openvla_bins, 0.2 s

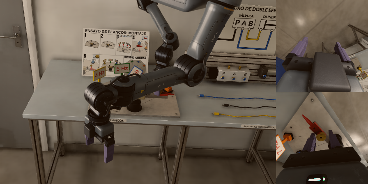R 112 -6 1542, -8 85 52, -50 42 -76, 44. L -129 189 976, -7 85 53, -67 -43 61, 94. Base. Camera 925, 7 -85 -53

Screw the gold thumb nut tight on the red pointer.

128 128 128 128 126 127 123 128 128 128 128 128 128 255 128 128 128
